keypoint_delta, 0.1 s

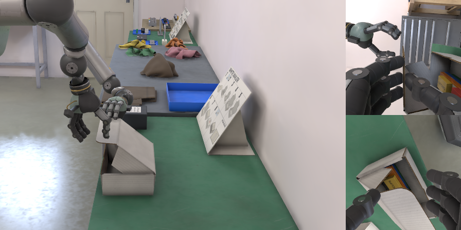R -223 541 1271, 21 97 11, -93 17 33, 60, tips 0 -40 145, 23 38 146, 0 38 146, -23 38 146. L -206 577 1507, -12 0 -99, 2 100 0, 0, tips 0 9 144, 23 -8 147, 0 -6 146, -23 -4 146. Base. Camera 758, 1 35 94, 100 -4 0

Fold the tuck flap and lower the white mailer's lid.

R509500557501498503503503473t500500500i500500500m500500500r500500500 L499506501509516501498508500t500478487i500517492m500511495r500511495 B500500500
